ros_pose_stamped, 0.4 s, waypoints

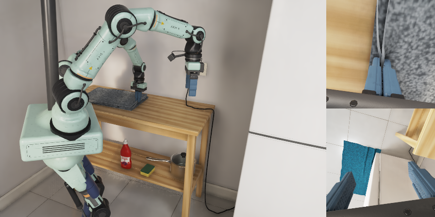R 452 -212 1047, 0 0 -100, 34 94 0, 94. L 403 393 788, -4 4 -100, -71 70 6, 6. Camera -43 -1098 1372, 36 85 -38, 93 -38 3
right_pose: {position: {x: 0.4524, y: -0.2122, z: 1.0465}, orientation: {x: -0.173, y: -0.985, z: -0.002, w: 0.000}}
right_gripper: {position: 0.0940}
left_pose: {position: {x: 0.4026, y: 0.3934, z: 0.7876}, orientation: {x: 0.384, y: -0.923, z: -0.026, w: 0.010}}
left_gripper: {position: 0.0060}

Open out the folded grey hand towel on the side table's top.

right_pose: {position: {x: 0.4526, y: -0.2122, z: 1.0464}, orientation: {x: -0.173, y: -0.985, z: -0.002, w: 0.000}}
left_pose: {position: {x: 0.4193, y: 0.3509, z: 0.7892}, orientation: {x: 0.384, y: -0.923, z: -0.025, w: 0.010}}
left_gripper: {position: 0.0071}
